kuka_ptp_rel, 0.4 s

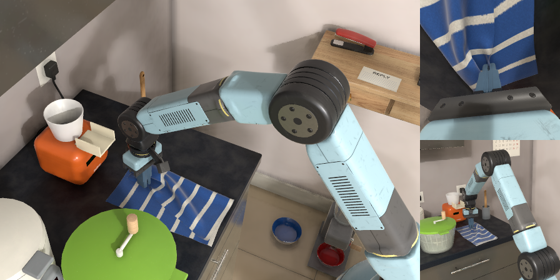R joints 45 34 -5 95 5 51 7, 616 -514 14, 2 1 -100, 86 51 2, 3. Camera 790 291 1024, -28 -64 -72, -93 35 6

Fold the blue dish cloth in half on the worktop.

PTP_REL {A1 0.41, A2 -0.14, A3 -0.01, A4 0.29, A5 -0.01, A6 -0.16, A7 -0.66}
GRIP(2.0)
